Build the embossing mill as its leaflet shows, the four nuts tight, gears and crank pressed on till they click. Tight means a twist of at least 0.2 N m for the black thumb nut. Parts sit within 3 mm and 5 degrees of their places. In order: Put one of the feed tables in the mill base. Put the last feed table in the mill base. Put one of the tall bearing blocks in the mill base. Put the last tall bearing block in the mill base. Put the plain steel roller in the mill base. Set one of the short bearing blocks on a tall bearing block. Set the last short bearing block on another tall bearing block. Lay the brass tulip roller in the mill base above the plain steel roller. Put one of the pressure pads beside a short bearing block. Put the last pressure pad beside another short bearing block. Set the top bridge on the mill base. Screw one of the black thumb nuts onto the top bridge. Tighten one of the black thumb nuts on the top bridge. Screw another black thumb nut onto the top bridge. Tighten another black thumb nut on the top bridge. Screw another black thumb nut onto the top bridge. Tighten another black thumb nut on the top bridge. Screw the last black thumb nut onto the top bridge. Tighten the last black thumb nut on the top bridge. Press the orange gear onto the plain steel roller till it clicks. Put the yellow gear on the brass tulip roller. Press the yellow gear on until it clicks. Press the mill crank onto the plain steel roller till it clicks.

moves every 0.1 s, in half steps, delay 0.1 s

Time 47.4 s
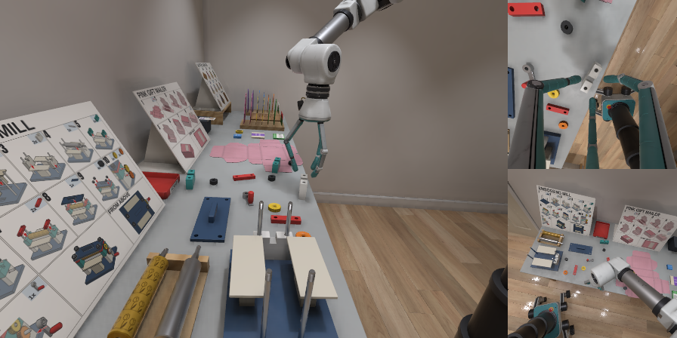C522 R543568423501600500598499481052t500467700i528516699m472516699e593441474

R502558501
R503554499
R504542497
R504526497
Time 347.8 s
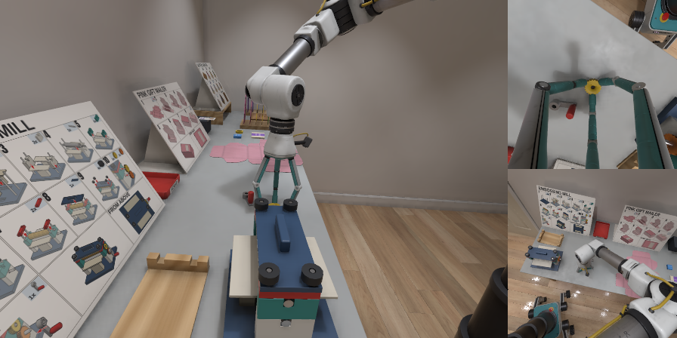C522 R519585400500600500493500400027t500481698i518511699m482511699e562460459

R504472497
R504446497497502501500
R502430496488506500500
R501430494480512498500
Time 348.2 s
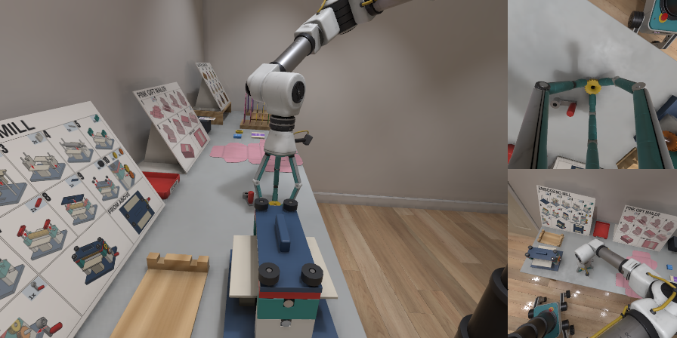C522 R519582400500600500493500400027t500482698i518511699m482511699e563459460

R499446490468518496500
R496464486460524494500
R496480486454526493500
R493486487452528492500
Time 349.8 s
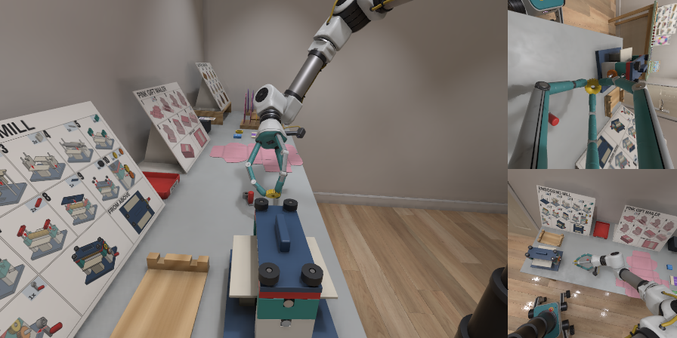C522 R516568386504559419439437451027t500482698i518511699m482511699e572458465

R493492480452514471500t500516495m524486489
R495494479452512471500e471576461
R496496477452510471500
R496496477452508471500
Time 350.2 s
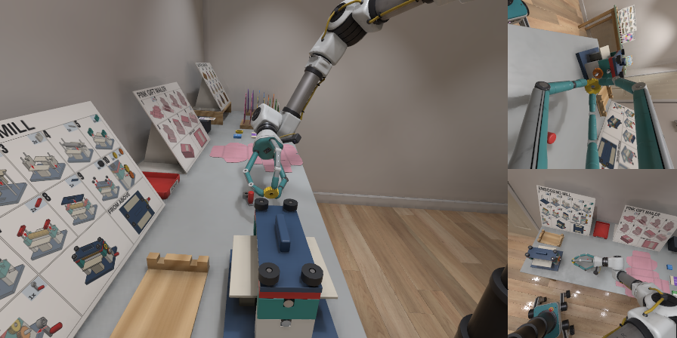C522 R514565383504535407427437473027t500481698i518511699m483510699e568468461

R496496477454506471500
R496496477458504473500
R499500472468504480500
R502504467478502486500
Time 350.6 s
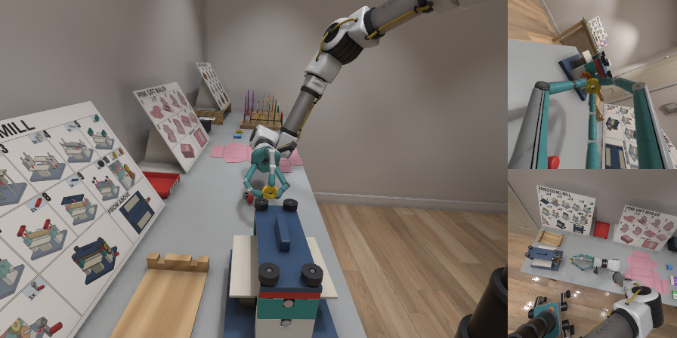C522 R513563379504510401417445491027t500481698i518511699m483510698e564481454

R504504472
hold
hold
hold
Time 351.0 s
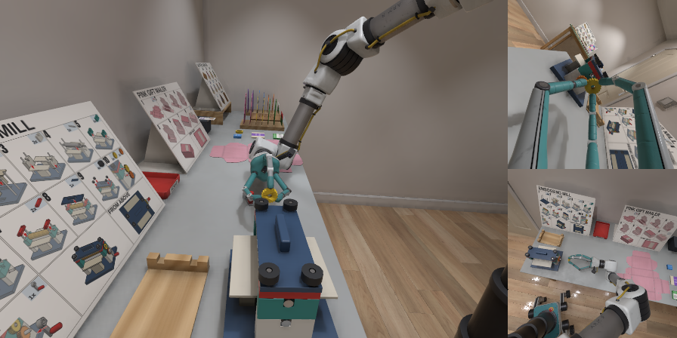C522 R513564375503500400414450497027t500481698i518511699m483510698e563487449

hold
R505500471497500501500
R506502444
R507502420
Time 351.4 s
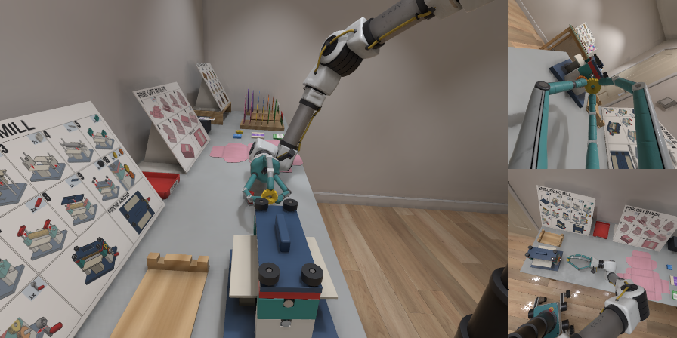C522 R513564373503500400413450497027t500481698i518511699m483510698e563488449

R506500417498500499500
R506498430
R505498448500500500500
R503496465
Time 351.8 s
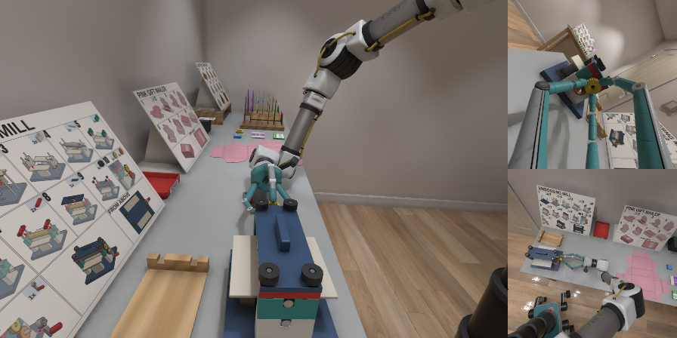C522 R514565361503498400413450498027t500481698i518511699m483510698e562490447

R503496474
R503496479
R504496480t500516496i475486490m523486491
hold
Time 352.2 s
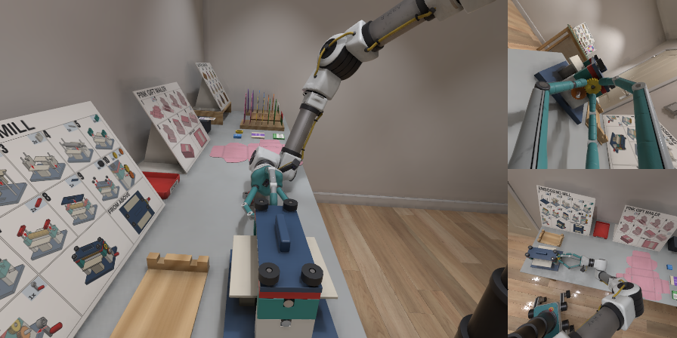C522 R514564357503499400413450498027t500481698i518511699m483510698e562490446

hold
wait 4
R503498495
hold
hold
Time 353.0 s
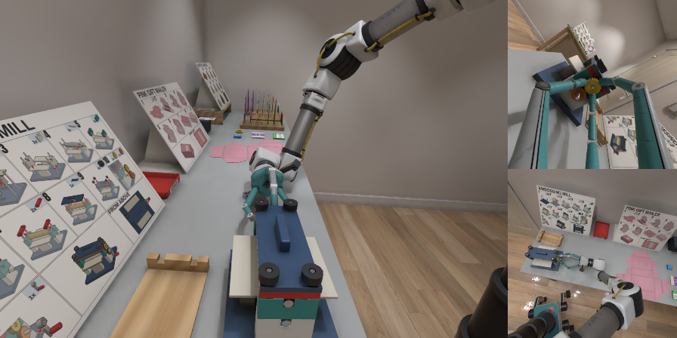C522 R514564356503499400413450498027t500481699i518510699m483510698e562490446

Rt500508498i487493496m512493496
Rt500501500i500500501m500500501
Rt500499500i501500500m499500500
Rt500498500i501501500m499501500
Rt500495500i503502500m497502500
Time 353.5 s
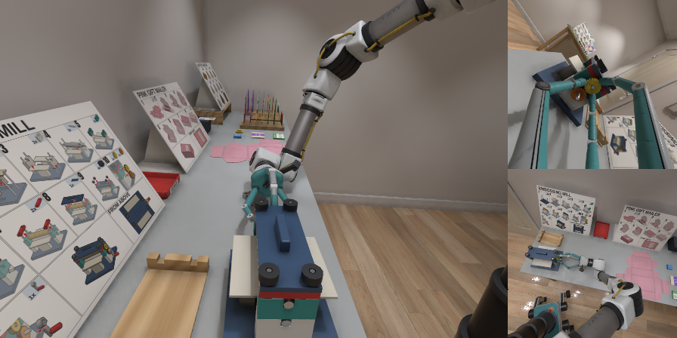C522 R514565355503499400413450498028t500480699i518511700m482510699e562490446

Ri503502500
R503496499
Rt500499500m499501500
R503496499m499501500
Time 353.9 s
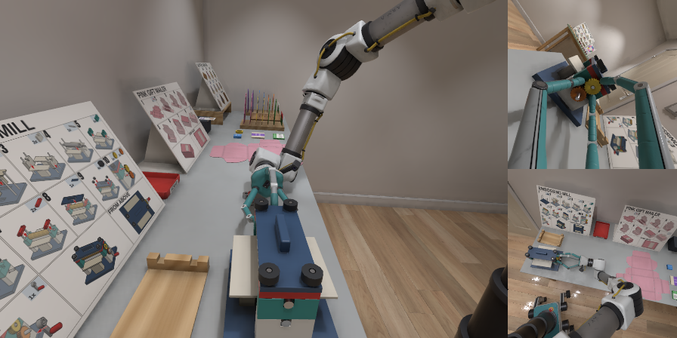C522 R514564355503499400413450498036t500475699i521513699m479512699e562490446

Rt500499500
R503496504
R502496513
R502498517
R502498517
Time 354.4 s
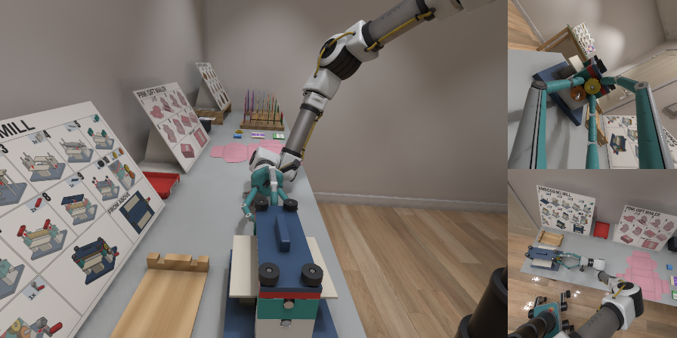C522 R514564356503499400413450498038t500474699i522513699m478513699e562490446

hold
hold
hold
hold
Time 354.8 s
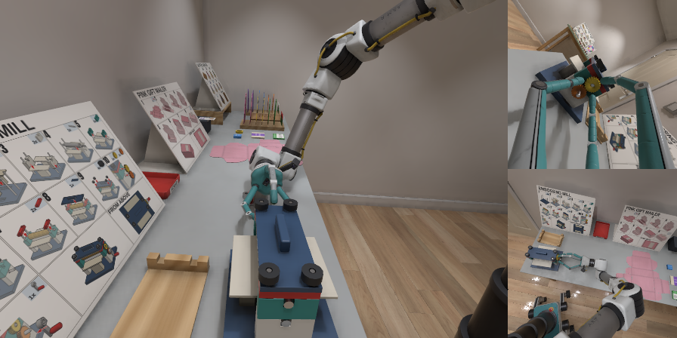C522 R514564358503499400413450498038t500474699i522513699m478513699e562490446

hold
hold
R502496501
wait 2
Rt500505500i496497500m504498500
R503498499t500511500i491495500m509495500
Rt500511500i490494500m510494500
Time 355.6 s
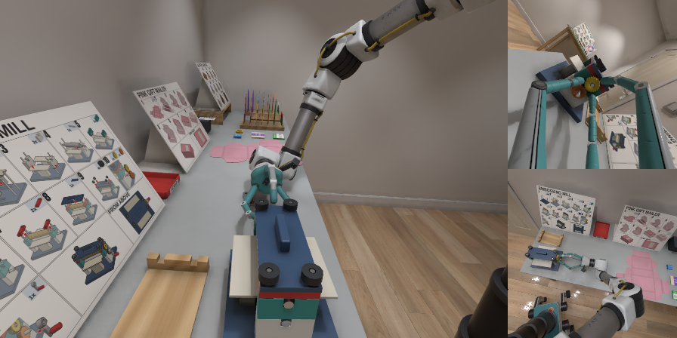C522 R513564359503499400413450498036t500475699i521512699m479512699e562490447

Rt500509497i488493496m512493496
Rt500501500i499500500m501500500
Rt500504499i495497498m505497498
Rt500518494i479488491m521488491
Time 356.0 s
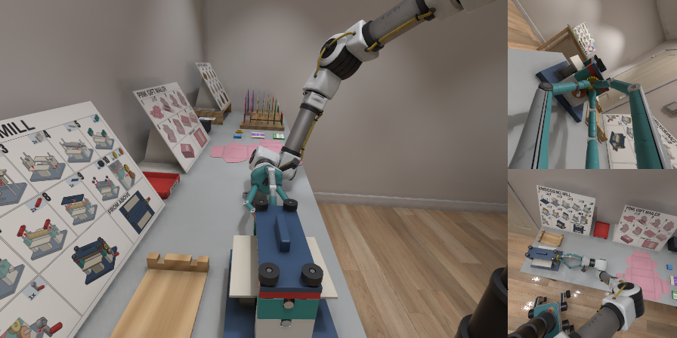C522 R513564359503499400413450498009t500487698i509505697m491505697e562490446

Rt500499501i501500501m499500501
Rt500494503i507504504m493504504
hold
hold
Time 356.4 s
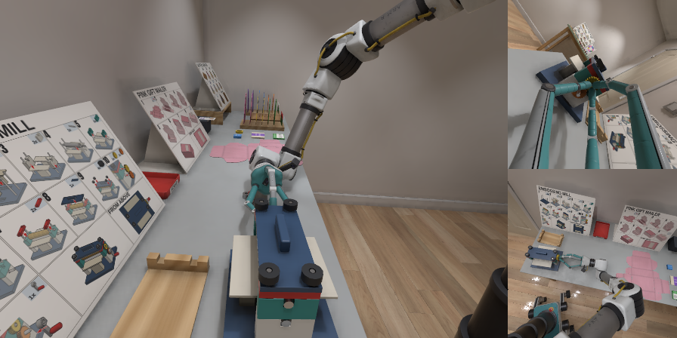C522 R513564359503499400413450498007t500489699i508504698m492504698e562490446

Ri501501500
hold
R503496495
R502496492
R502496488
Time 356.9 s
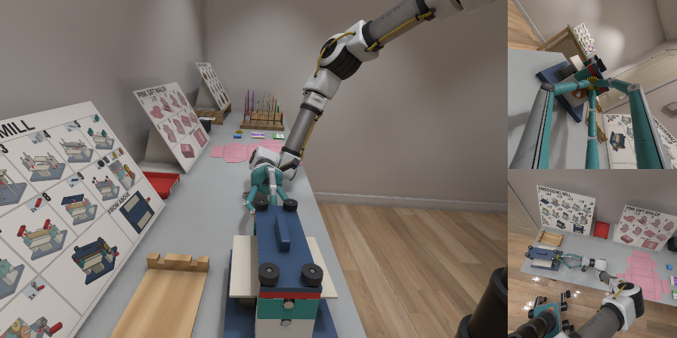C522 R514564358503499400413450498014t500487700i512507700m489506700e562490446

R502498488
R504498489
R504496489
R504496489t500499500
